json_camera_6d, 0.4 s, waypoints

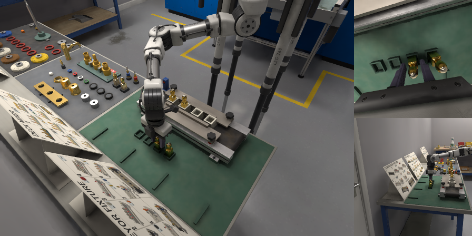R -75 93 826, 0 69 73, 78 46 -43, 36. Base. Camera 715, 0 -69 -73
{"arm": {"position": [-0.075, 0.093, 0.826], "rotation": [0.626, -0.567, 0.536, 0.780, 0.455, -0.429], "gripper": 0.036}, "base": [0.000, 0.000, 0.000]}

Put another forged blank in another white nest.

{"arm": {"position": [-0.076, 0.093, 0.825], "rotation": [0.626, -0.571, 0.530, 0.780, 0.456, -0.430], "gripper": 0.000}, "base": [0.000, 0.000, 0.000]}
